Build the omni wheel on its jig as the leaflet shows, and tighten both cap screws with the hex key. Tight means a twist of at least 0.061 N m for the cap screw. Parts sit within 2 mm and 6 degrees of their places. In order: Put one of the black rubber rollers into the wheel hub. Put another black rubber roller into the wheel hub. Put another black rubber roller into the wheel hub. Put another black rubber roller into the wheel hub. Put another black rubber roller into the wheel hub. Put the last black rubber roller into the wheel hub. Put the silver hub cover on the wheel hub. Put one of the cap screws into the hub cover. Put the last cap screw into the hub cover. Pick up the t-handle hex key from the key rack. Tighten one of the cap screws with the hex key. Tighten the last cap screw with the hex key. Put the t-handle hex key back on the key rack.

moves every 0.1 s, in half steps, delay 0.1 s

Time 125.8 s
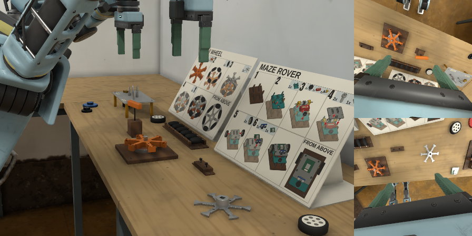C515 R505532493500600500546500411110e465486427 L462542581500600500454500589110e415521631

hold
B503498494
B509493479
B515488464
B518486457
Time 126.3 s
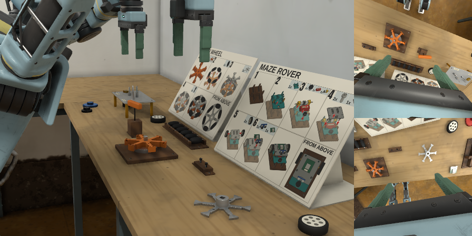C515 R507532485500600500542500409110e464486421 L469542575500600500459500591110e426521628

B515488464
B508493481
hold
hold
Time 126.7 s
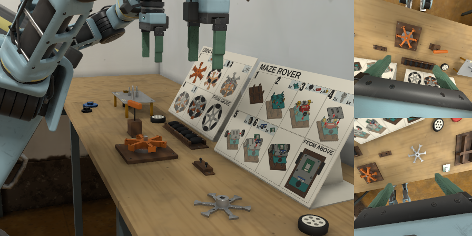C515 R511532473500600500535500406110e463486414 L480542566500600500465500594110e439521622

hold
hold
hold
hold
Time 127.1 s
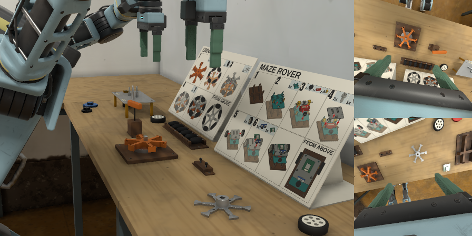C515 R511532474500600500535500406110e463486414 L479542567500600500465500594110e438521623

hold
R502510500500500500496 L506508502500500500496
R506522498500500500489 L514518501500500500490e496496502
R510542496 L524536503e492490504
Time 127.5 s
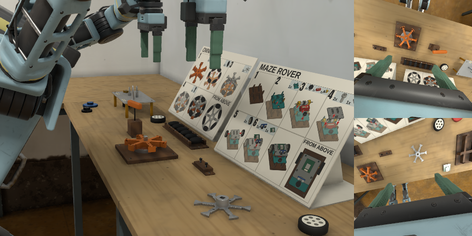C515 R512535474500600500535500406099e463487414 L481544567500600500465500594100e438521623

R514560495500500500490 L534550507500500500486e492488504
R518578493 L546566508e494488502
R522592491500500500493 L554578508500500500485e500490496
R522600489 L558584510e510510492
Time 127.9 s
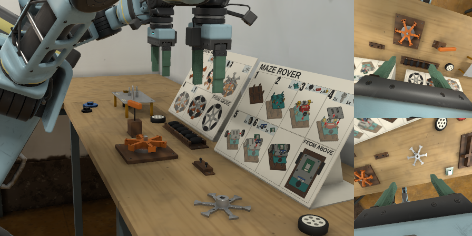C515 R515550472500600500535500406082e468492412 L490557569499600500465500594072e438519623

R522598489502500500489 L558582510500500498486
R522598489 L558584510
R522596489500500498489 L558584510500500498489
R520596489 L558584508
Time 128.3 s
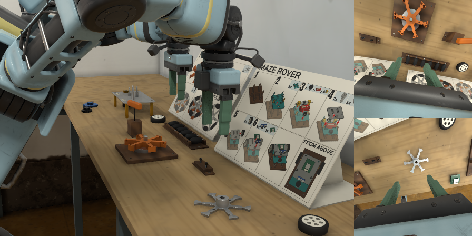C515 R520572470500600500535500406060e473499411 L502575571500600500465500593047e443527619

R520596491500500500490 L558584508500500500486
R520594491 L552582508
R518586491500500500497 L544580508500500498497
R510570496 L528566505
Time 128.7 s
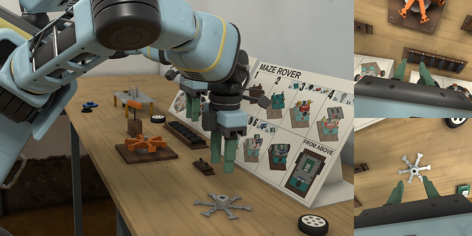C515 R524592468499600500535500406046e480506413 L513593573500600500465500593030e448537613

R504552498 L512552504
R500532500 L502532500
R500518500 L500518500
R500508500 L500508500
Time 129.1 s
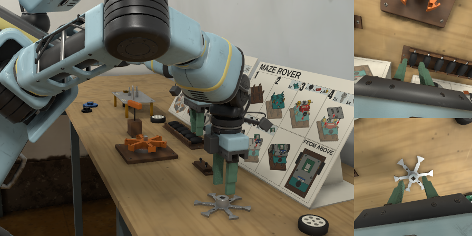C515 R524600468500600500535500407046e482509414 L515601573500600500465500594030e449542613

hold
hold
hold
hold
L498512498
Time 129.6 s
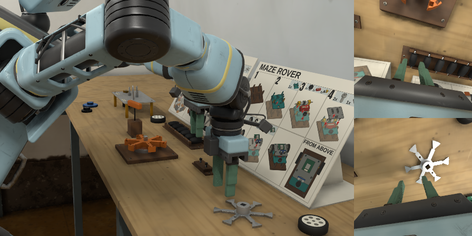C515 R524600468500600500535500406046e482509414 L515601573500600500465500593030e449542613

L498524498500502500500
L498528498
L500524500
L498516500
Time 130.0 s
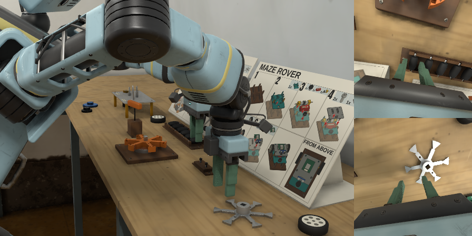C515 R524600468500600500535500406046e482509414 L515607573500600500465500594030e449545613

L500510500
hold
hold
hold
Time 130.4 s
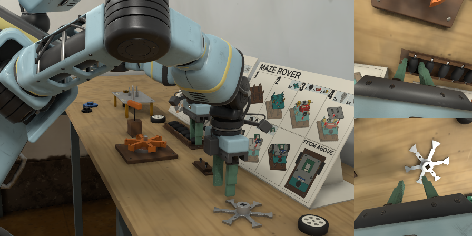C515 R524600468500600500535500406046e482509414 L515608573500600500465500594030e449545613

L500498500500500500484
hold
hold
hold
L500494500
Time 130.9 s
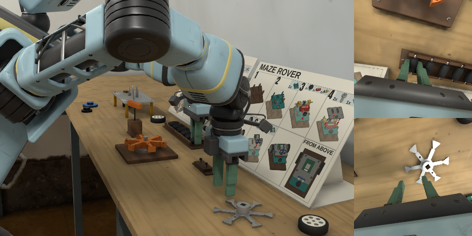C515 R524600468500600500535500406046e482509414 L515607573500600500465500594019e449545613

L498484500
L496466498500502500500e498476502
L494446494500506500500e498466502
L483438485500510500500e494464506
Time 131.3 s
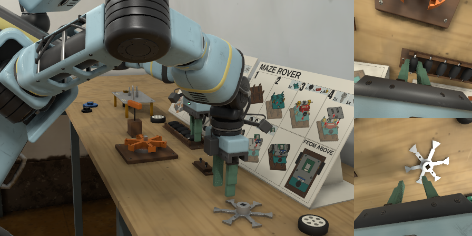C515 R524600468500600500535500406046e483509414 L514600572501600500467500594019e448541613

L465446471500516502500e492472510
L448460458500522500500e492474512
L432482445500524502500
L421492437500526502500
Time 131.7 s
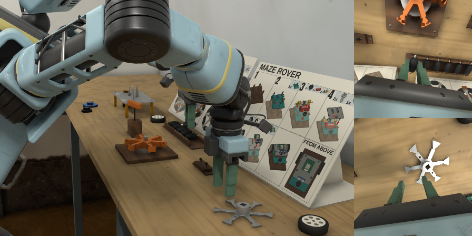C515 R524600468500600500535500406046e482510414 L506592565501600500479500598019e446535616

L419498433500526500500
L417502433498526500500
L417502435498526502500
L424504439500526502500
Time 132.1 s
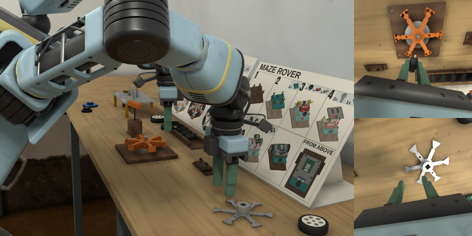C515 R524600468500600500535500406046e482510414 L488592551501600500498500600019e446535616

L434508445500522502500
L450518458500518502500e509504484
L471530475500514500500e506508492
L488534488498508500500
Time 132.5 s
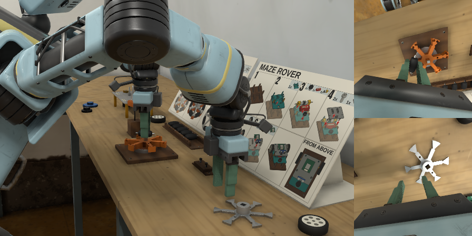C515 R524600468500600500535500406046e482509414 L475594541500600500514500599019e448535613

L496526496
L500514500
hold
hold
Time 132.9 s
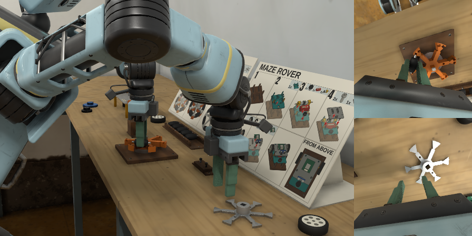C515 R524600468500600500535500406046e482509414 L474599540500600499516501599019e448538613

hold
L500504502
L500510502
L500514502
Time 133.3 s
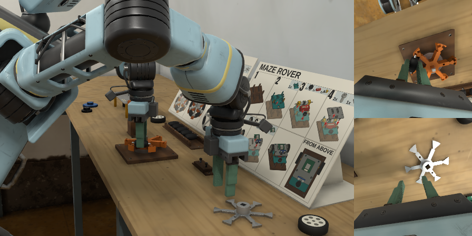C515 R524600468500600500535500406046e482509414 L474600540500600499516501599019e448538613

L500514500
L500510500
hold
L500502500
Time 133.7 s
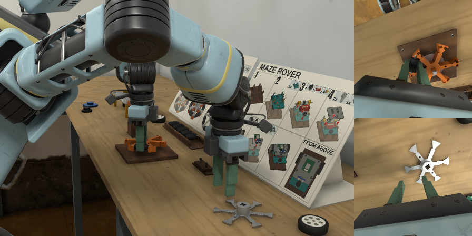C515 R524600468500600500535500406046e482509414 L474602540500600499516501599019e448540613

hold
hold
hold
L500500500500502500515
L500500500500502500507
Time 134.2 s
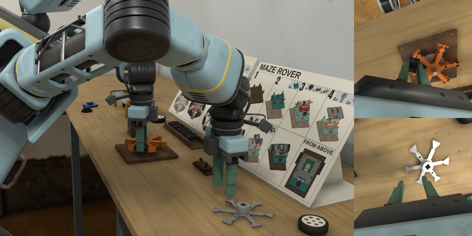C515 R524600468500600500535500406046e482509414 L474602540500600499517501599023e448540613

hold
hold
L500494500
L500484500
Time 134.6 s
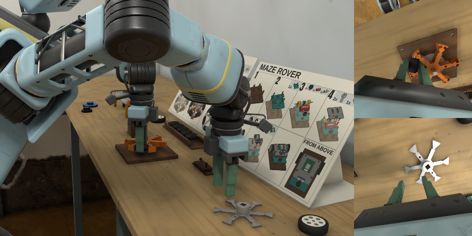C515 R524600468500600500535500406046e482509414 L474602540500600499517501599026e448540613

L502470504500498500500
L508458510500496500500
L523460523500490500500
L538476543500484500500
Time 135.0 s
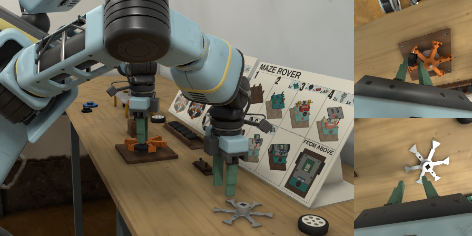C515 R524600468500600500535500406046e482509414 L478594544500600499512501599026e447536614

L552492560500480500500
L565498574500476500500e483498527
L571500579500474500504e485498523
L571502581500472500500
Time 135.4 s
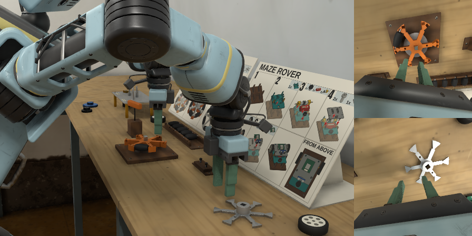C515 R524600468500600500535500406046e483509414 L492593560500600499494501600030e444535620

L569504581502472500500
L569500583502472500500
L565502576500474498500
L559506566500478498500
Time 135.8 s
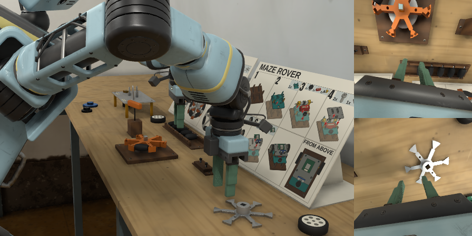C515 R524600468500600500535500406046e483509414 L504594575500600499476501597030e443537622

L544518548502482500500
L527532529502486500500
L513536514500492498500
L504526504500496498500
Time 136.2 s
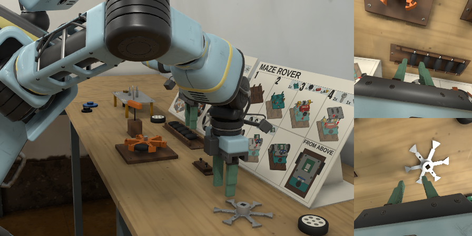C515 R524600468500600500535500406046e483509414 L511600582500600499465501594030e444541620

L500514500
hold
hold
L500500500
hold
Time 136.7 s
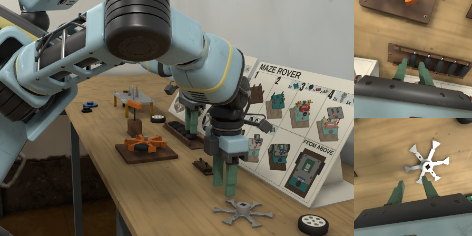C515 R524600468500600500535500406046e483509414 L511601582500600500465500594030e444541620

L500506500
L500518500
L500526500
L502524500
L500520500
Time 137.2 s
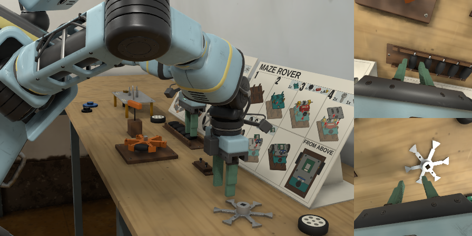C515 R524600468500600500535500406046e483509414 L511605582500600500465500594030e444544620

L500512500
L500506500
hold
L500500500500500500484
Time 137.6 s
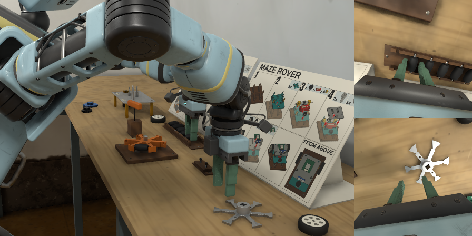C515 R524600468500600500535500406046e483509414 L511607582500600500465500594030e444545620

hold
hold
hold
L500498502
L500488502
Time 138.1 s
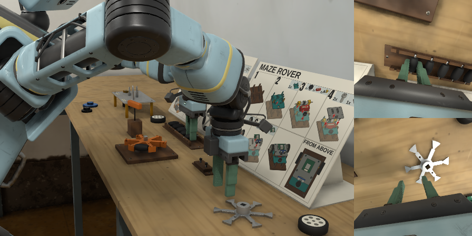C515 R524600468500600500535500406046e483509414 L511607582500600499465501594019e444545620

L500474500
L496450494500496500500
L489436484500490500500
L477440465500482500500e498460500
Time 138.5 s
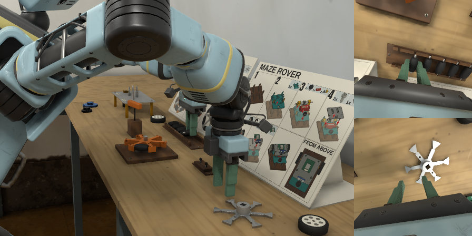C515 R524600468500600500535500406046e483509414 L511600582500600499463501593019e444540621

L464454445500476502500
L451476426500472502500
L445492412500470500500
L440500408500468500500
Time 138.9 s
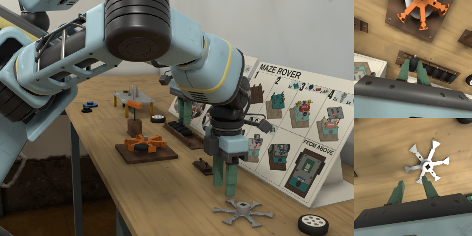C515 R524600468500600500535500406046e483509414 L502592569500600500446500584019e444535619

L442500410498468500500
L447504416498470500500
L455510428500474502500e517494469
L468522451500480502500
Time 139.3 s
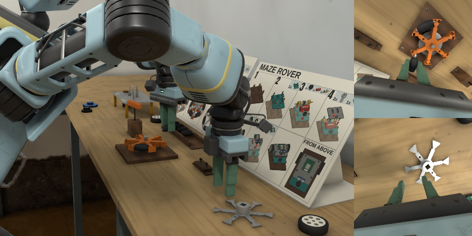C515 R524600468500600500535500406046e483509414 L490592550501600500429501570019e448534613

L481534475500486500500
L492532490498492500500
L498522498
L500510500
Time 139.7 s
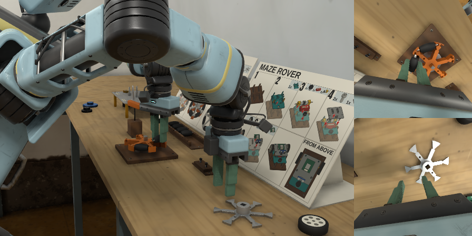C515 R524600468500600500535500407046e482509414 L487598545500600500423500563019e449536612

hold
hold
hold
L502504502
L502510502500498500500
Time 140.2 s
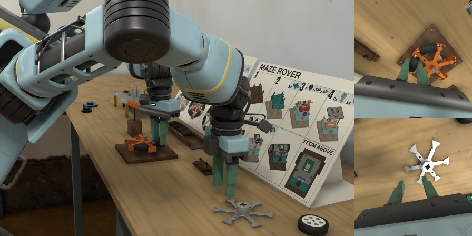C515 R524600468500600500535500406046e482509414 L487599545500600499423500564019e449537612

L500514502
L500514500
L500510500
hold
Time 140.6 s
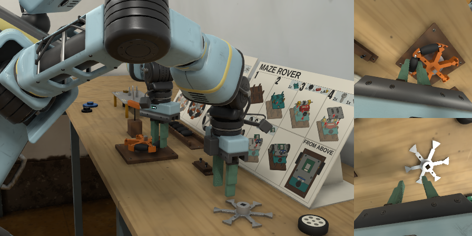C515 R524600468500600500535500406046e482509414 L487602545500600499422500563019e449538612

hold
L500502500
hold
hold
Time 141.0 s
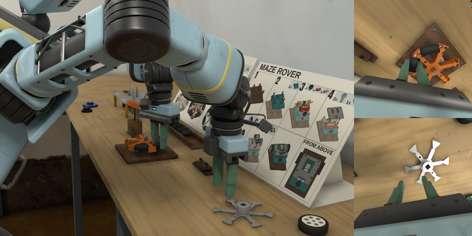C515 R524600468500600500535500406046e482509414 L487602545500600499422500563019e449539612

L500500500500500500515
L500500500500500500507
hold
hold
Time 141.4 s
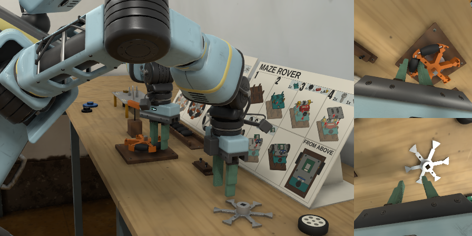C515 R524600468500600500535500406046e482509414 L487602545500600500422500563026e449539612

L500498500
L500490500
L500478502
L502466506500502500500
L507458514500506500500
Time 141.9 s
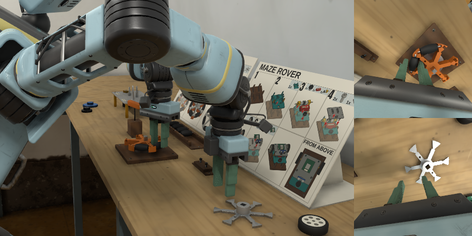C515 R524600468500600500535500406046e482509414 L487599545500600500422500563026e448536612

L515468535500512500500
L526484555500518500500
L535496575500524500500
L539502589500526500504e477504537
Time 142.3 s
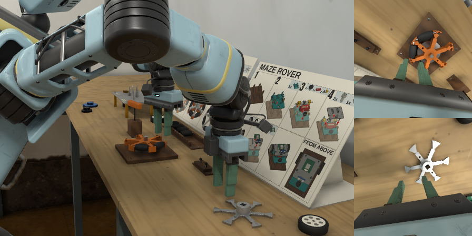C515 R524600468500600500535500406046e482509414 L492594556500600499431500573026e445535618

L542502594500528500500e475502537
L542500594500528500500e479504531
L542500594502530500500e479506527
L540500591502528500500e483506521
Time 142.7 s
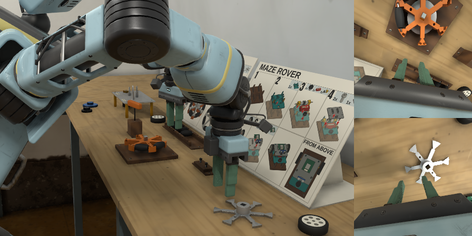C515 R524600468500600500535500406046e482509414 L501594577500600499448500585030e440536625

L535506579500524498500e491506514
R500504500500500500500 L526520563500522500500
L522522541502518498500
R500498500 L513530522502512500500
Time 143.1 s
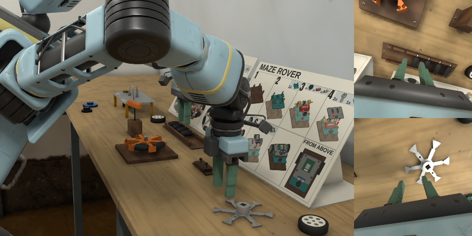C515 R524600468500600500535500407046e482510414 L507596590500600499462501592030e439539627

L504530508
L502520502
L500508500500500498500
hold
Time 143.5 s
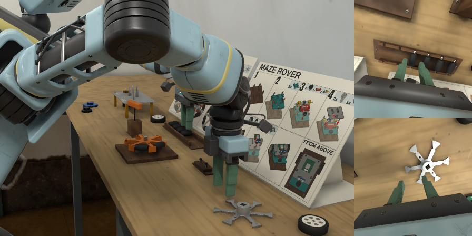C515 R524600468500600500535500406046e482510414 L508601592500600500465500594030e439541627

hold
hold
L500512498
L500522498
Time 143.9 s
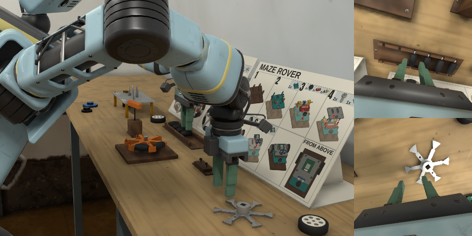C515 R524600468500600500535500406046e482510414 L508602592500600500465500594030e439541627

L500526498
L500522500
L498518500
L500510500500500500484
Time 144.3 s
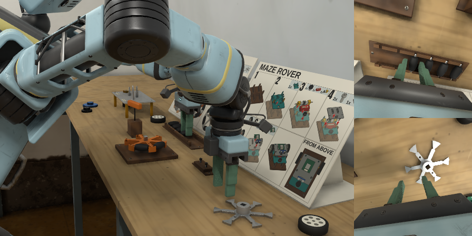C515 R524600468500600500535500406046e482510414 L508607591500600500465500594030e439544627

hold
hold
hold
L500498500
L500488500
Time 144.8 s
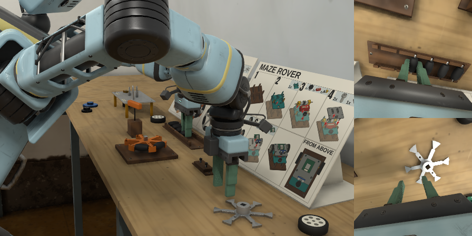C515 R524600468500600500535500406046e482510414 L508607591500600500465500594019e439544627

L500472500500498500500
L498454496500484500500
L492442490500468500500
L485444475500452500500
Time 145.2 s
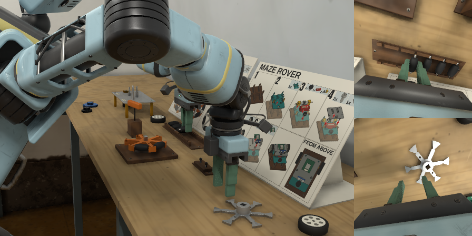C515 R524600468500600500535500406046e482510414 L507600591500600500458500591019e439540627

L478456461500440502500
L472474449500434502500e502478494
L468488443500432500500e502480494
L466496441500432500500e504484492
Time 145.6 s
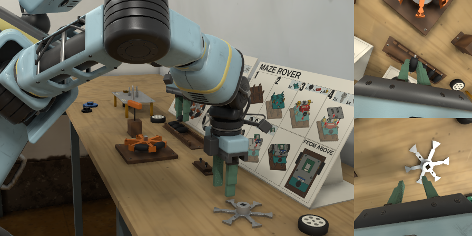C515 R524600468500600500535500406046e482509414 L502592582500600500423500563019e439535626

L466498441498432500500
L468502439498432500500
L468502441500432500500
L466502441500432502500
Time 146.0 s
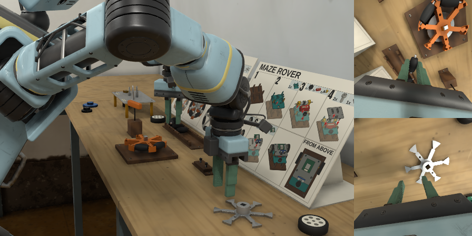C515 R524600468500600500535500406046e483509414 L494592568501600500401501511019e441533623

L468506443498434500500
L476522457498440500500
L485536475500452500500e510506488
L494534488500472500500
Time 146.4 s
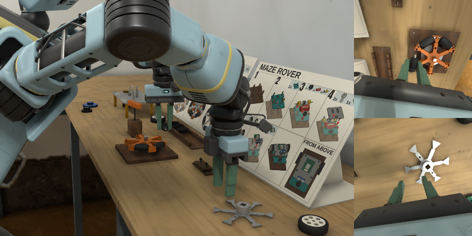C515 R524600468500600500535500406046e483509414 L489595559500600500404500472019e443533620

L498522496500490500500
L500510500
hold
L500500500
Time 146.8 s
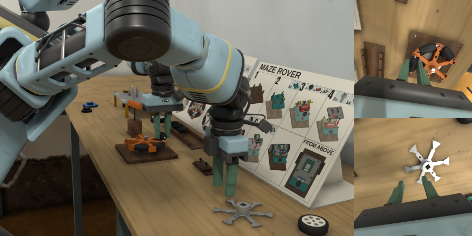C515 R524600468500600500535500406046e483509414 L489599558500600500407500464019e444535620

hold
L500502500
L500506502500498500500
L500510502
L500512500
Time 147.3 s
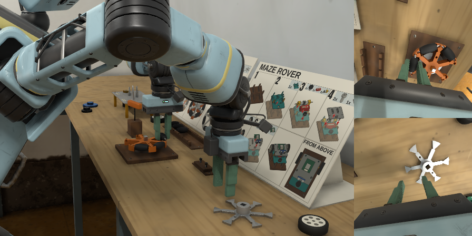C515 R524600468500600500535500406046e483509414 L489601558500600500407500463019e444535620

L500512498
L500510500
L500506500
hold
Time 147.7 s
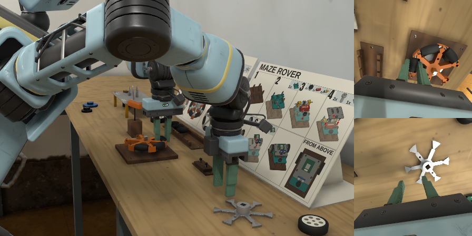C515 R524600468500600500535500406046e483509414 L489602558500600500407500463019e444536620

hold
L500500500500500500514
L500500500500500500507
hold
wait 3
